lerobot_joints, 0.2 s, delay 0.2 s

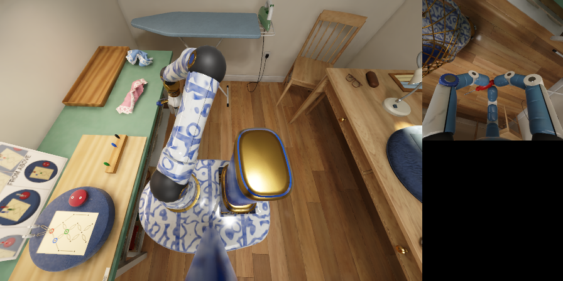R joints 123 49 52 107 -51 51 52, 103 -451 847, -1 0 -100, -12 -99 0, 12, tips 0 -15 132, 10 6 133, -13 7 133. Torso joints 520. Base. Head -92 63. Camera -62 88 1524, -1 -45 -89, -100 3 0
{"j1.pos": 122.9, "j2.pos": 48.9, "j3.pos": 52.1, "j4.pos": 106.7, "j5.pos": -50.7, "j6.pos": 50.9, "j7.pos": 51.6, "grip.pos": 8, "thumb_x.pos": 0.0, "thumb_y.pos": -15.0, "thumb_z.pos": 132.5, "index_x.pos": 10.3, "index_y.pos": 5.6, "index_z.pos": 132.5, "middle_x.pos": -12.9, "middle_y.pos": 7.2, "middle_z.pos": 132.9, "t1.pos": 520.1, "forward.pos": 0.0, "left.pos": 0.0, "turn_left.pos": 0.0, "pan.pos": -91.7, "tilt.pos": 63.0}

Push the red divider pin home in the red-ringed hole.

{"j1.pos": 124.8, "j2.pos": 45.2, "j3.pos": 56.1, "j4.pos": 106.0, "j5.pos": -46.3, "j6.pos": 55.3, "j7.pos": 48.0, "grip.pos": 0, "thumb_x.pos": 0.0, "thumb_y.pos": -12.3, "thumb_z.pos": 130.8, "index_x.pos": 9.9, "index_y.pos": 5.0, "index_z.pos": 132.4, "middle_x.pos": -10.4, "middle_y.pos": 3.6, "middle_z.pos": 130.7, "t1.pos": 520.5, "forward.pos": 0.1, "left.pos": 0.0, "turn_left.pos": 0.0, "pan.pos": -91.7, "tilt.pos": 63.0}
